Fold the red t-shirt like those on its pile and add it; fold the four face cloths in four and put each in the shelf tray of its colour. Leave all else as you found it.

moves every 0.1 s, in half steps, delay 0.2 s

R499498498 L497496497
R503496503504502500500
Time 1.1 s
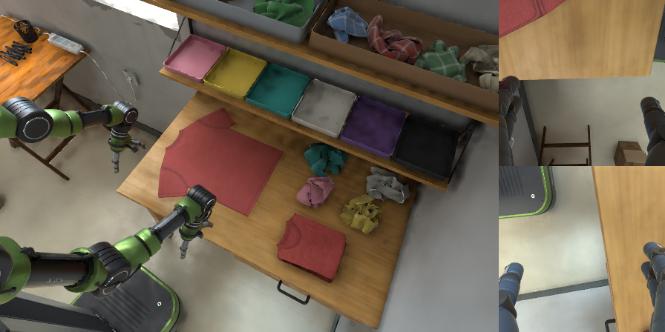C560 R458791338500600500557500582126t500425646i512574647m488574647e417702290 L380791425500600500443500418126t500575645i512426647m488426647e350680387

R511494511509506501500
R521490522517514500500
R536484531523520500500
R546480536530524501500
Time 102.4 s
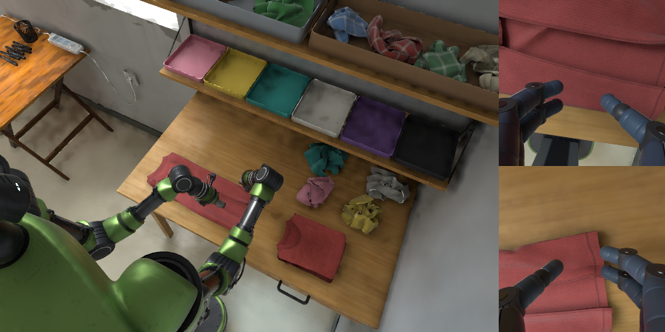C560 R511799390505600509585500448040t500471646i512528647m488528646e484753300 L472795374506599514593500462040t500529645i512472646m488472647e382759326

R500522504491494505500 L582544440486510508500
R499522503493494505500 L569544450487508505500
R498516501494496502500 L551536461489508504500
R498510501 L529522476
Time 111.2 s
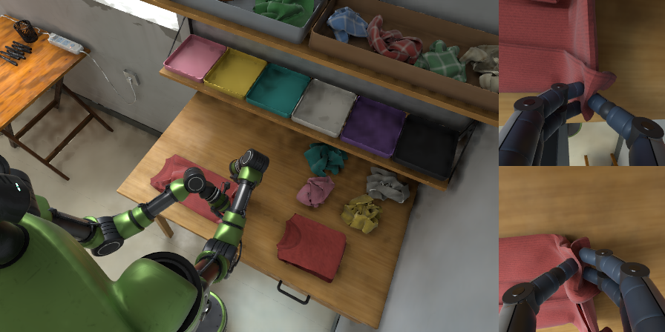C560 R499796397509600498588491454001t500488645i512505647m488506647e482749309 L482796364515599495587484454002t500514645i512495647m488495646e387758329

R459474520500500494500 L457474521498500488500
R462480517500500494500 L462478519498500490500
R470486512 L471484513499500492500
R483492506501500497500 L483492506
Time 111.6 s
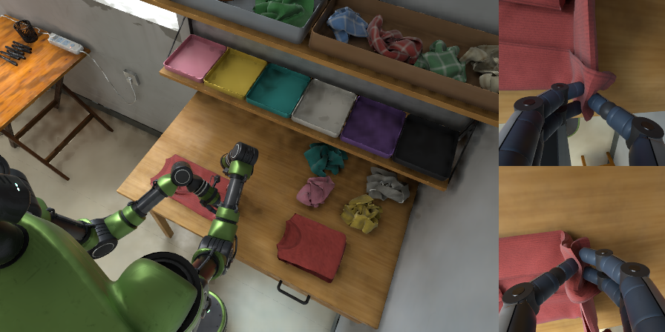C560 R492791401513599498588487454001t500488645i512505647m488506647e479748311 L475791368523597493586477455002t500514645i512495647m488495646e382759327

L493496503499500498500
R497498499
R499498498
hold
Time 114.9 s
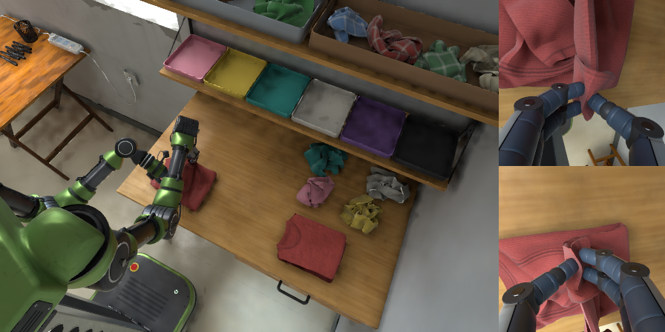C560 R445791426522597492586477455001t500488645i512506647m488506647e434747337 L428791393533593486583464457002t500514645i512495647m488495646e335760347

R475514512486500482500 L475518512482502475500
R473520515488500481500 L473522513484500476500
R471524513489502483500 L469528514486500475500
R470530516492500484500 L467532515488500475500
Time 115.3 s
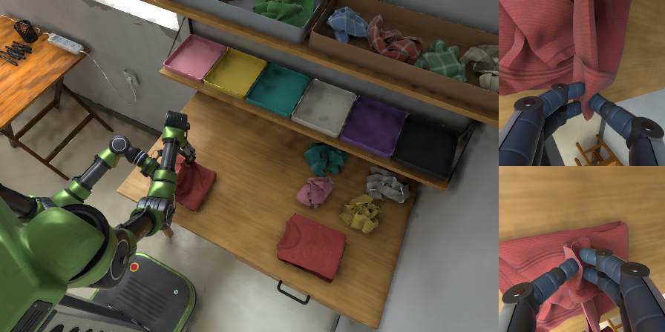C560 R441793428533593483583463457001t500488645i512506647m488507647e430743343 L424793395546585476576448461001t500514645i512495647m488495646e332760346

R469534514494500485500 L467536515488500475500
R473532513495500487500 L473534513489500478500
R479524508496500489500 L479526508492500484500
R489514504 L489514504495500491500
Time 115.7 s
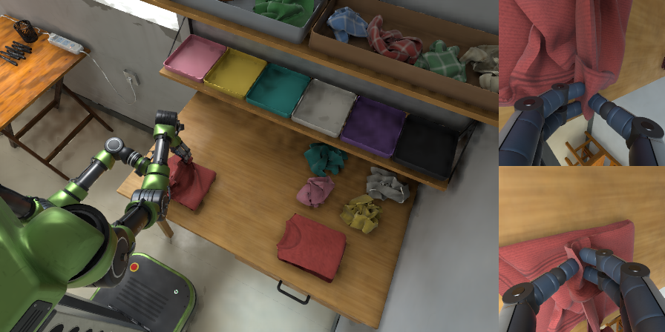C560 R436799431541588478578453459000t500489645i512506647m488507647e426739348 L419798397558575470567434465001t500514645i512496646m488495645e331760346

R496506500 L496506500
hold
hold
hold
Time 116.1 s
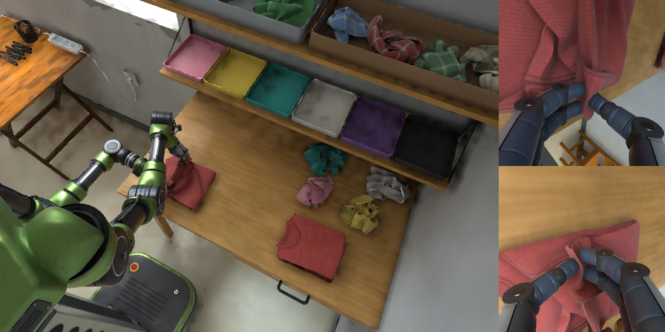C560 R435801432545586477577449460000t500489645i512506647m488507647e424737351 L417801398563571468563430468001t500514645i512496646m488495645e331760347

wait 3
L501500497
hold
hold
R494502502497500493500 L494504500496500491500
R488506507493500488500 L486508503492502484500
R483510511491502482500 L479512506489502478500
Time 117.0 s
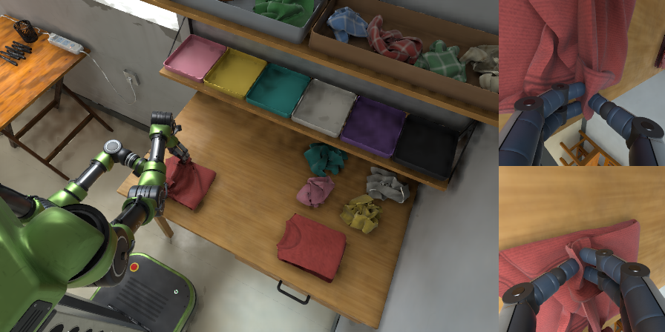C560 R435801431545586477577450460000t500489645i512506647m488507647e424737351 L417801398562571468563430467001t500514645i512496646m488495645e331760347

R481508512491500482500 L479512508489500476500
R488506507494500485500 L485508506492500484500
R493500503497500493500
hold
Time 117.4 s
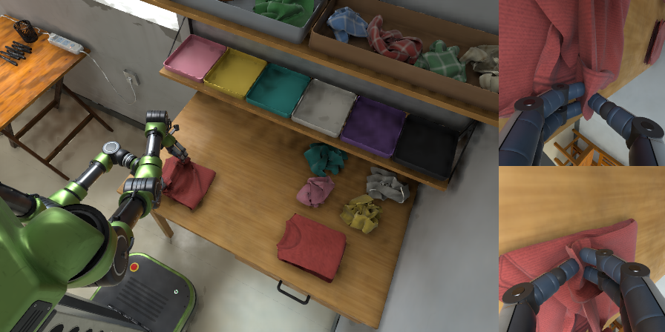C560 R432803433552581473572441462000t500489645i512506647m488507647e421732357 L415803399569562464555422471001t500514645i512496646m488496645e331760348

hold
hold
hold
Rt500516493i500487493m500486493 Lt500483492i500512494m500510495
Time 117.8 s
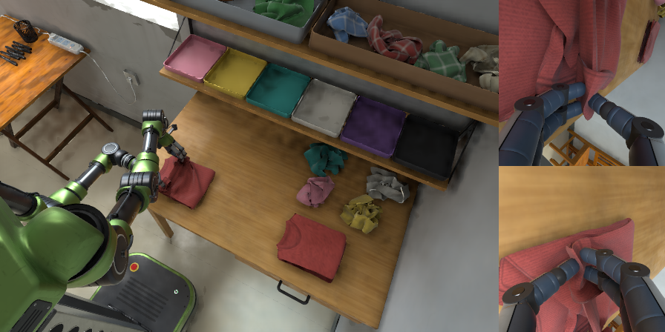C560 R432803434554579471570438463000t500489645i512506647m488507648e420729359 L414803400572559462552419473001t500514645i512496646m488496645e331760349

Rt500505497i500499497m500498497 Lt500493496i500500498m500499499
Rt500492500i500512499m500511499 Lt500506499i500486500m500486501
Rt500487501i500516499m500515499 Lt500510500i500482500m500482501
Rt500485502i500516500m500516500 Lt500512502i500482501m500483501
Rt500492501i500509500m500509500 Lt500507501i500491500m500491500
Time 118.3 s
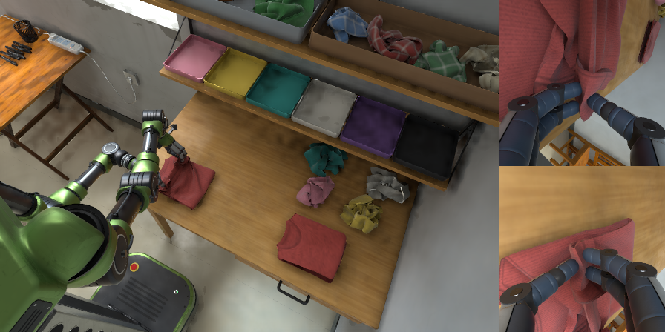C560 R432803434554579471570439463009t500486644i512512646m488512646e420729359 L414803399571559462552419473010t500516644i512489646m488488646e331760349

Rt500498500i500503500m500503500 Lt500502500i500497500m500497500
hold
R500498496
hold
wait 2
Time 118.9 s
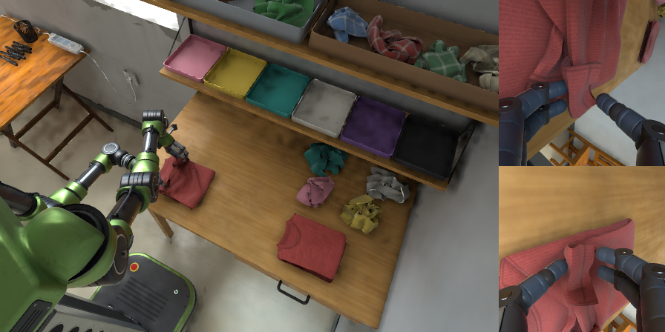C560 R432803434554579471570439463031t500476645i512523646m488523646e420729359 L414803399571559462552419473030t500524645i512477646m488476646e331760349

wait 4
R500498496
hold
hold
hold
R494494500 L494494500
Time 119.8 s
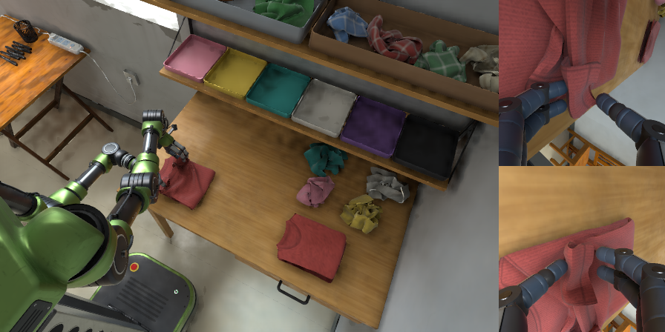C560 R432803433554579471570439463031t500476645i512523646m488523646e420730358 L414803399571559462552419473030t500524645i512477646m488476646e331760349

R486490503501500502500 L487490505
R477482507501498504500 L476484511
R471476509502498506500 L470478516
R469470510505498509500 L465476520503500503500
R471470509507500512500 L462474519505500507500
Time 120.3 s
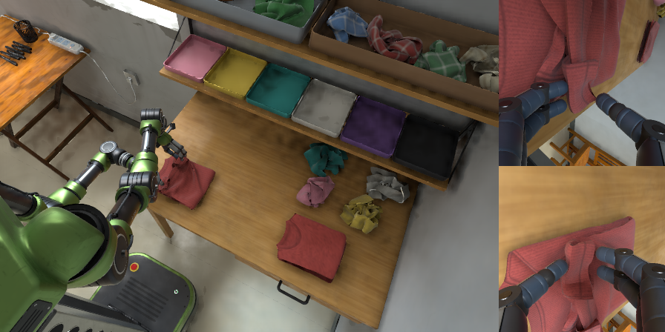C560 R429801434553580472571440463031t500476645i512523646m488523646e419729359 L411802401571559462552419473030t500524645i512477646m488476646e331760349

R475470508509500518500 L462474519506500510500
R478470509511500522500 L462474517507500512500
R481472507511500524500 L462476519508500514500
R481472507513500523500 L462474519508500514500
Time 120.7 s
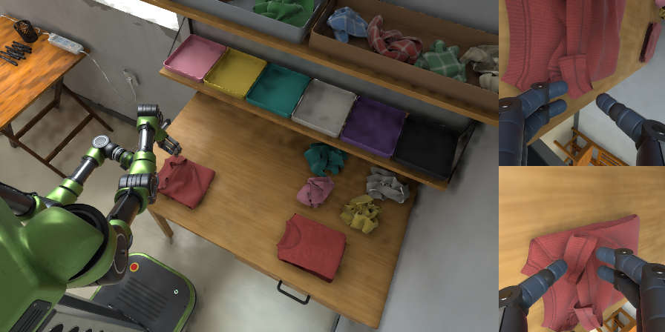C560 R424797437547585476575447461031t500476645i512523646m488523646e418730358 L405798405569563464555422471030t500524645i512477646m488476646e330760349

R481472507512500521500 L462474519508500516500
R481470507511500522500 L462474517508500514500
R483470506511500522500 L462474517508500514500
R486470508510500520500 L463476516507500512500
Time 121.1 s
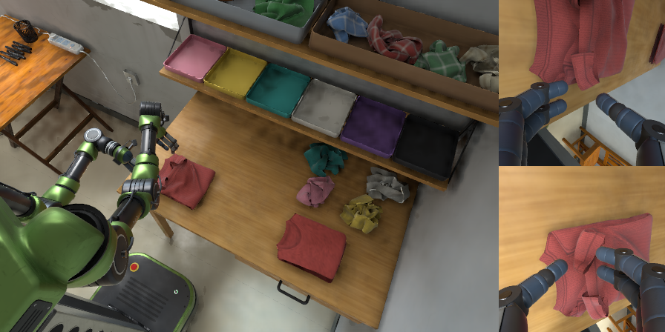C560 R420792438536592482581460458031t500476645i512523646m488523646e420733355 L398794408564570467562429467030t500524645i512477646m488476646e330760349

R489476504508500516500 L469480514504500511500
R491480504507500512500 L476486511504500509500
L485490506
hold
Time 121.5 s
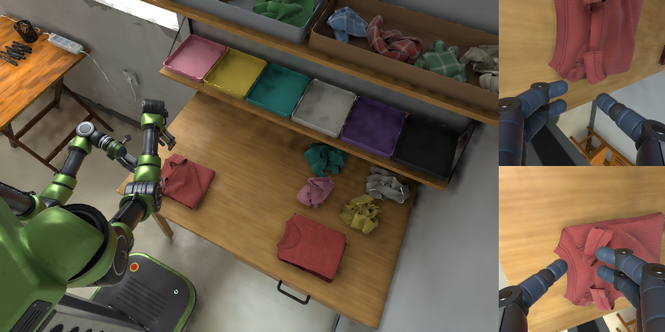C560 R417788440525596487585472456031t500476645i512523646m488523646e422735353 L392790411558575470567434465030t500524645i512477646m488476646e329760349

hold
hold
hold
R503498497501500502500t500491500i500509500m500509500 L509498495504500505500t500509500i500491500m500491500
R505498496502500506500t500483500i500517500m500517500 L515498490506500510500t500518500i500483500m500483500
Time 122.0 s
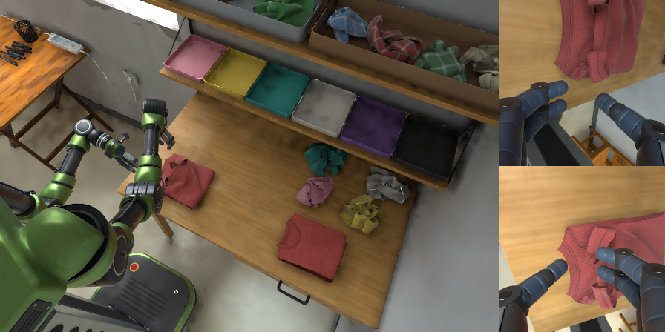C560 R417787440523597488586474456031t500476645i512523646m488523646e422735353 L390789412557576470568436465030t500524645i512477646m488476646e329760350

R507498495503500507500t500476500i500524500m500524500 L524498484512500519500t500524500i500476500m500476500
R510498494505502509500t500474500i500526500m500527500 L531498480514500525500t500527500i500473500m500473500
R514500492506502510500t500473500i500526500m500527500 L534498478516500530500t500526500i500472500m500474500
R516504492506500510500t500473500i500527500m500527500 L536498477516500530500t500524500i500477500m500477500
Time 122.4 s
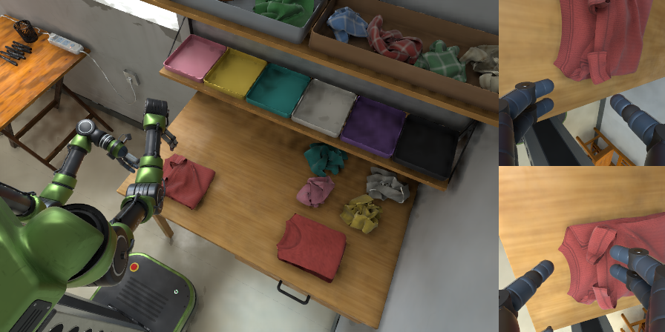C560 R417787440521597489586477455069t500456646i512542647m488542647e423736352 L393790411552582474572442462070t500544646i512458647m488457647e329760349

R516506492506500510500m500518499 L536500477516500530500t500515500i500486500m500486500
R516506492504500511500t500491499m500509499 L534500478516500530500t500510499i500490499m500489499
R515506490505500513500 L534502478516500530500t500505500
R517506489507500512500 L535502480518500530500
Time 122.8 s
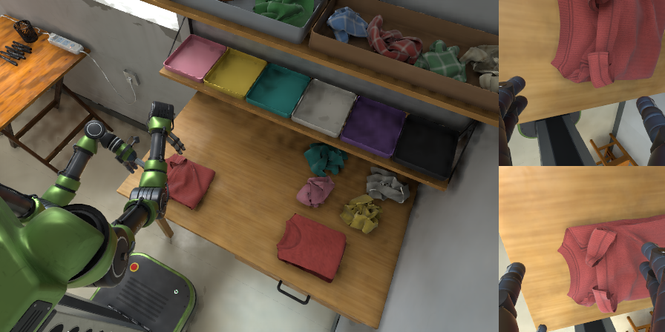C560 R420788439515599493587484454126t500426646i512573647m488572647e426738350 L398790407536592481581460457124t500572646i512430647m488431647e330760347

R521510488507500512500 L536506477517500528500i500499500
R524516484506500510500 L536510477514500525500
R526524484506500510500 L536518477511500524500
R526530484506500510500 L533526479510500520500
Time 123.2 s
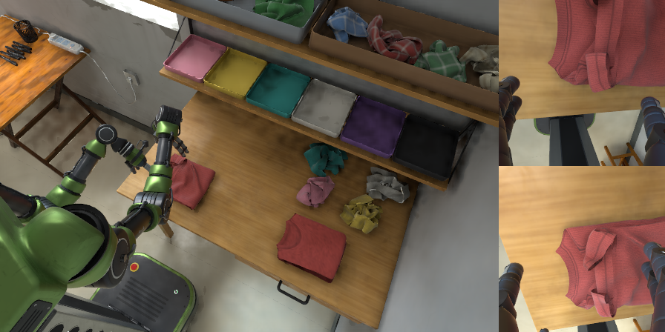C560 R422789438507600496588492454126t500425645i512574647m488574647e428741346 L404791404519598491586479454126t500576646i512426646m488426646e332760347

R521538488504500509500 L526534484508500516500
R515542490504500509500 L515540490508500514500
R507546495 L507542495
R503548497 L501544497
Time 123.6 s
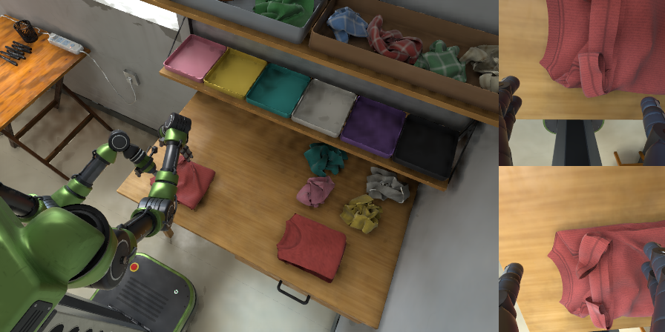C560 R427795436501600499589498454126t500425645i512574647m488574647e431743343 L409796401507600496588492454126t500576646i512426646m488426646e334760348

R501540497 L501538497
R499530498 L499530498
R499516498 L499518498
hold
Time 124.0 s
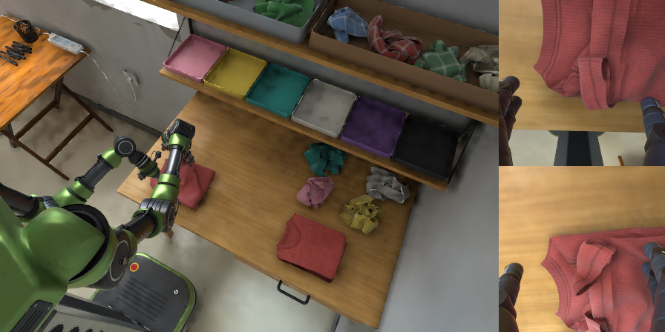C560 R427803436499600500589500454126t500425645i512574647m488574647e432744342 L409803401504600497588495453126t500576646i512426646m488426646e334760347

hold
hold
R494498500 L494498500
R487498505 L488498502
R476498511 L479498508
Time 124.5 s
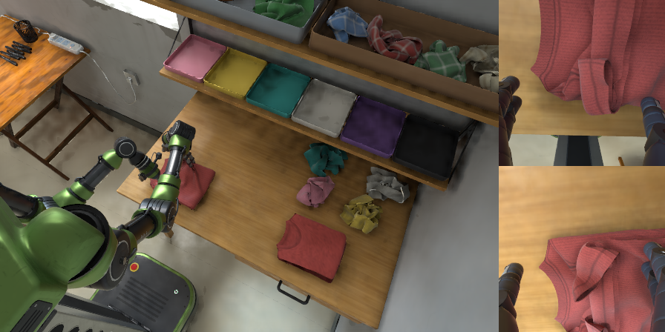C560 R427804436499600500589500454126t500425645i512574647m488574647e432744342 L409805401504600498588495453126t500576646i512426646m488426646e334760347

R471498513 L472498511502500499500
R465498516 L467498515
R464498518 L463500516
R462498519501500497500 L466500517
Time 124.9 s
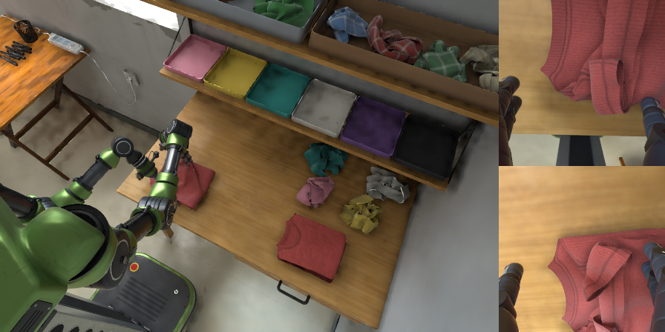C560 R423804438499600500589500454126t500425645i512574647m488574647e431743343 L406805403504600498588495453126t500576646i512426646m488426646e333760347

R464500518 L465500516500498500500
R463500516 L465498516
R465498516 L463498516
R463500516 L463498516
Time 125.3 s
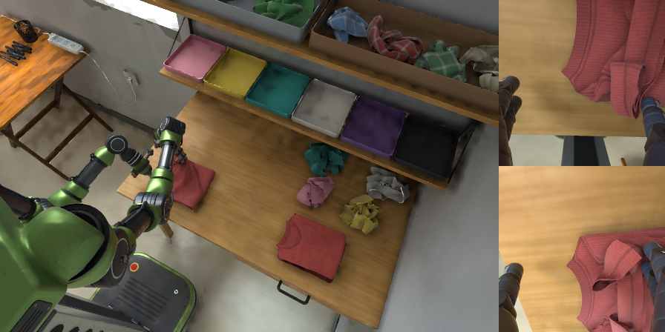C560 R417804441501600500589499454126t500425645i512574647m488574647e428741346 L400805406505600498589495454126t500576646i512426646m488426646e331760346

R463498516 L465500516
R465500516 L466500517
R465500514 L466500517
R465500516 L464502518
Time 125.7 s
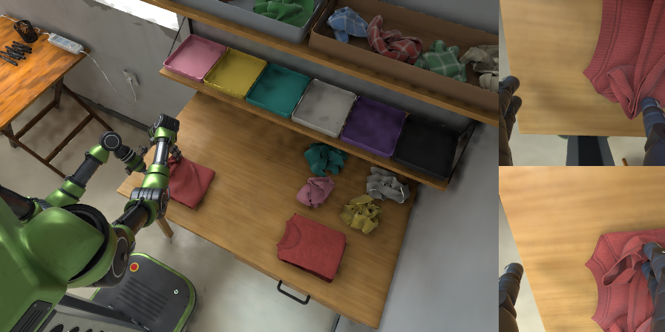C560 R411804444501600500589499454126t500425645i512574647m488574647e426738350 L394805409505600498589495454126t500576646i512426646m488426646e330760345

R466500517 L466502517
R465502516 L465504516
R465502516 L466502517
R471504513 L471502513
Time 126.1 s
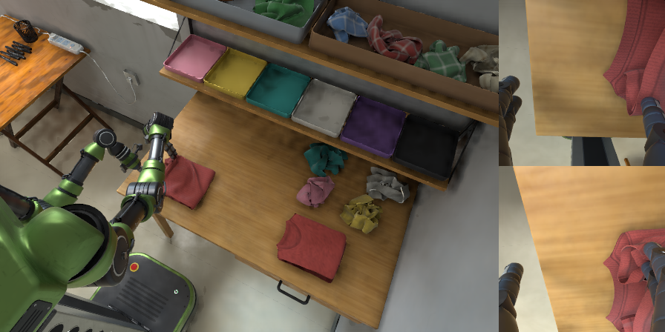C560 R405805447501600500589499454126t500425645i512574647m488574647e423735353 L388805412505600498589495454126t500576646i512426646m488426646e330760345

R478500511 L478502511
R489500504 L487502505
R496498500
hold
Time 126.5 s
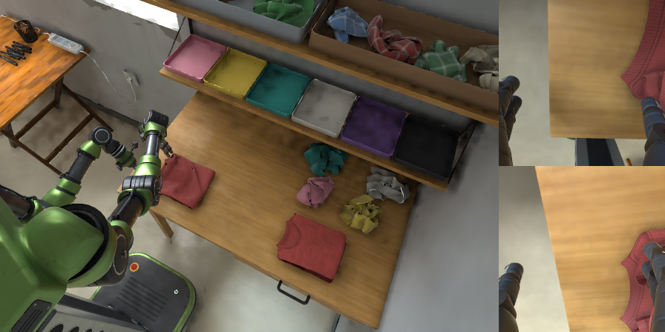C560 R400806450501600500589499454126t500425645i512574647m488574647e421731357 L383806415505600498589495454126t500576646i512426646m488426646e330760345

hold
L501498497
R501488497e501488502 L501488497e501490502
R501472497e501470502 L501472497e501474502
R501452497e501456502 L501452497e501456502
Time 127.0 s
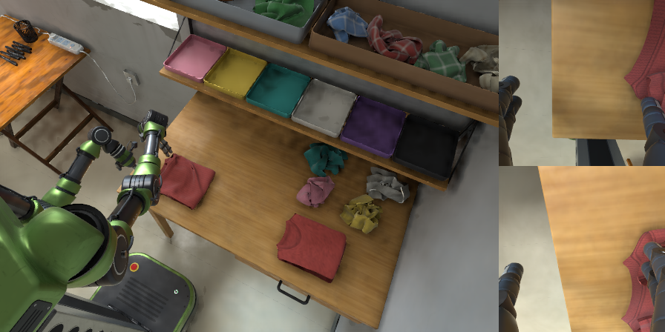C560 R400806450501600500589500454126t500425645i512574647m488574647e421731357 L382806415505600498589495454126t500576646i512426646m488426646e330760346

R500438496e500448500 L501440497e501448504
R500434496e500446500 L501436497e501446504
R501440497e501444502 L501440497e501446504
R501454497e500440506 L501454497e501448502
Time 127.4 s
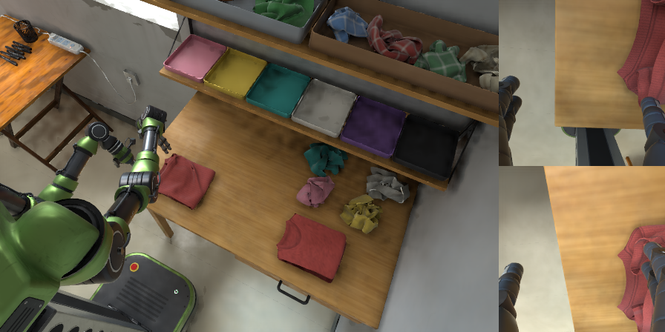C560 R400798450501600500589500454126t500425645i512574647m488574647e421726357 L383798415505600498589495454126t500576646i512426646m488426646e330755346

R501472497e500454506 L499472498e500462500
hold
hold
L501498497
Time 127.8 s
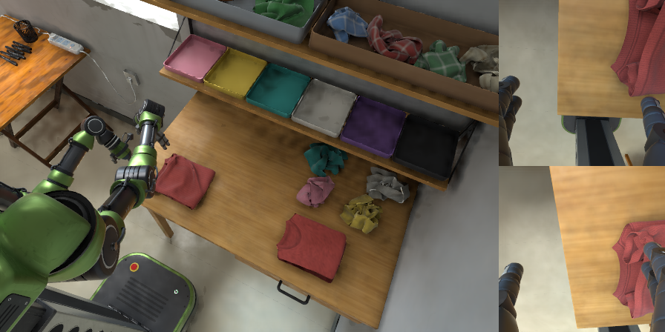C560 R400791450501600500589499454126t500425645i512574647m488574647e421717357 L383791415505600498589495454126t500576646i512426646m488426646e330746346

L501498497
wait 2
R519496488t500508500i500492500m500492500 L507496495500498500500
R543494477t500512500i500488500m500488500 L512494493501494502500
R575494460t500511500i500489500m500489500 L524492489501488502500
R598494449t500511499i500490499m500489499 L534492487501484504500
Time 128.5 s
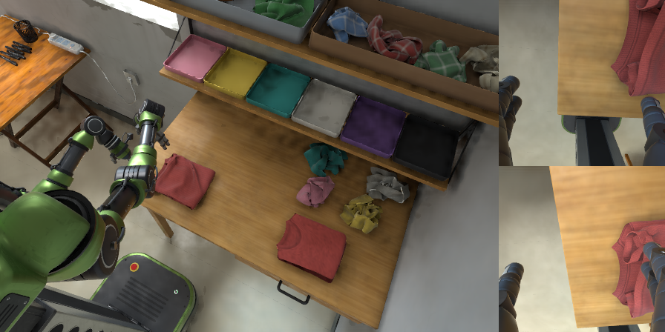C560 R400791450501600500589500454126t500427646i512571647m488571647e421716357 L383791415505600498589495454126t500576646i512426646m488426646e330745345

R612492442t500511500i500490500m500489500 L544490485501482504500
R615492438t500511500i500490500m500489500 L546492486503482503500
R615492436t500512500i500489500m500488500 L548494486503482503500
R615492436t500511500i500489500m500488500 L551496487501482502500
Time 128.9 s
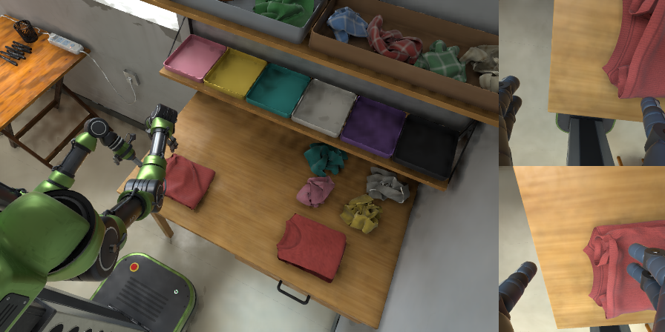C560 R415790443500600501589500454096t500443646i512556647m488556647e427724348 L387790414503600499592497462126t500576646i512426646m488426646e330745345

R614494434500500500500t500511500i500489500m500488500 L553496486501482502500
R614494434t500512500i500489500m500488500 L556496489501482502500
R611498431t500512500i500488500m500488500 L560498488501478502500
R611498431t500512500i500488500m500488500 L567500491501476502500
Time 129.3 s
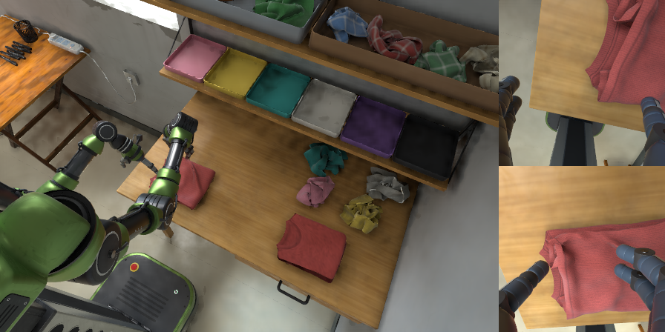C560 R435789432500600501589500454069t500456646i512543647m488542647e434731338 L396789412501600500596499472126t500576646i512426646m488426646e331745345

R610498430t500505500i500489500m500495500 L574500493502472499500
R610498430t500505500i500494500m500495500 L582502496502472499500
R611498431t500503499i500498499 L587504497502472499500
R610500430t500510497i500495498m500493498 L590506495502472499500
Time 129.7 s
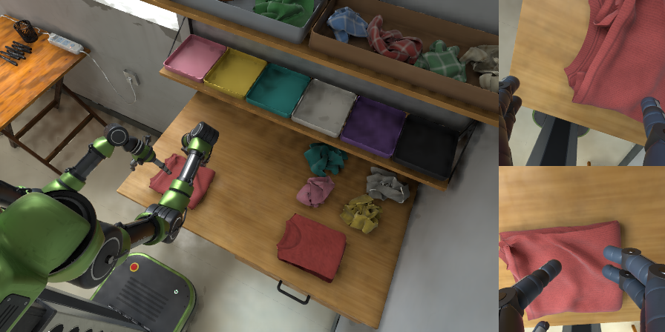C560 R454788421500600501589500454043t500469646i512530647m488529647e440734331 L407790410499600500599501485126t500576646i512426646m488426646e334745348

R610500430t500504499i500496499m500498499 L587508497501470497500
R609498428t500507499i500493499m500494499 L580510497499470498500
R607498427t500496502i500501501m500502501 L566512498499470498500
R606498425i500503501 L551518498501474497500
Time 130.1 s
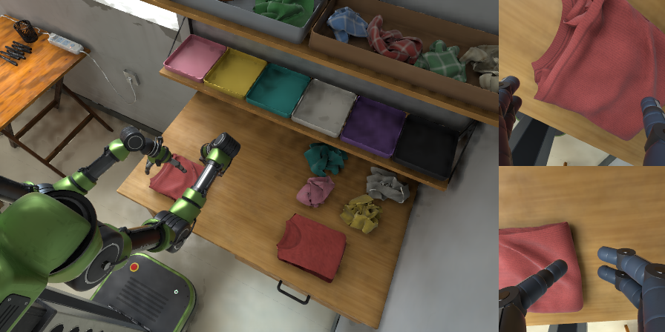C560 R473789409500600501589501454031t500476644i512525646m488524646e446736325 L422791410499600500600501502126t500576646i512426646m488426646e341744352

R604500425 L535530497502478499500
R600500427 L525538497502484499500
R585498437 L515542499500488500500
R567498451 L506536500500492500500
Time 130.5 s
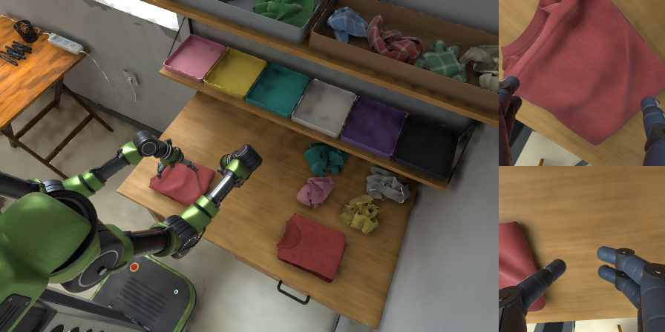C560 R491789397500600501589501454035t500473646i512525646m488525646e452735321 L432794410500600500598500518126t500576646i512426646m488426646e346742354

R540498470 L500524500
L497510499501498497500
hold
L497498499
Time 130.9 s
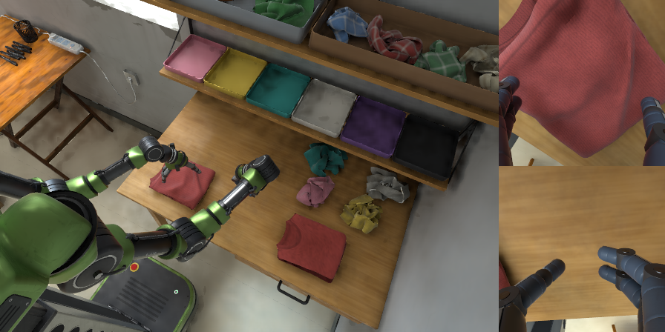C560 R504789388500600501589501454036t500473646i512526647m488526647e457734319 L435801410499600500597501524126t500576646i512426646m488426646e348742355

hold
hold
hold
hold
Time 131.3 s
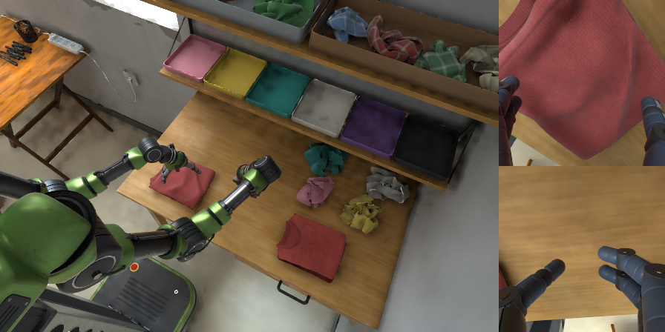C560 R505789387500600501589500454036t500473646i512526647m488526647e458734319 L435801410500600500597500524126t500576646i512426646m488426646e347742354

R496498501
L496498500
hold
hold
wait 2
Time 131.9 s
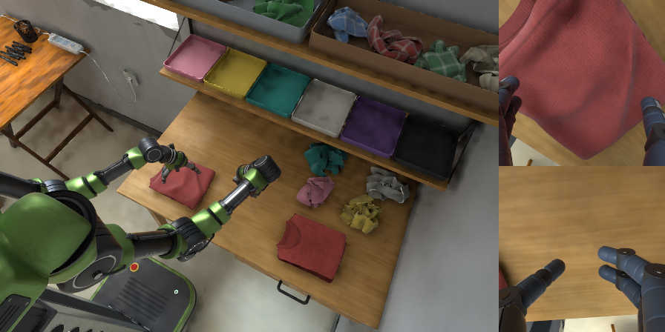C560 R505789388500600501589500454036t500473646i512526647m488526647e458734319 L434801410500600500597500524126t500576646i512426646m488426646e347742354

L498504501
L498508501
L500510500
L499512498
L497512499500498500500
L497512499
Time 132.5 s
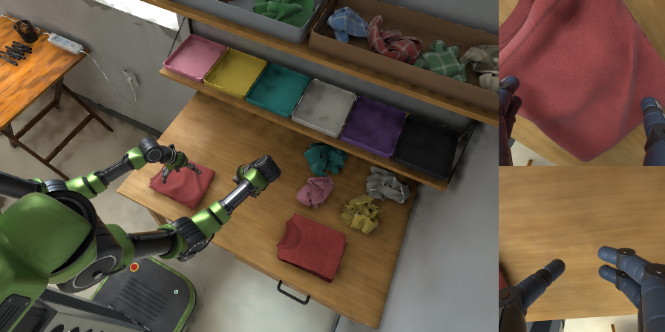C560 R505789388500600501589500454036t500473646i512526647m488526647e458734319 L434802410500600500597500524126t500576646i512426646m488426646e347742354

L497512499
L497512499
L497512499
L498512501
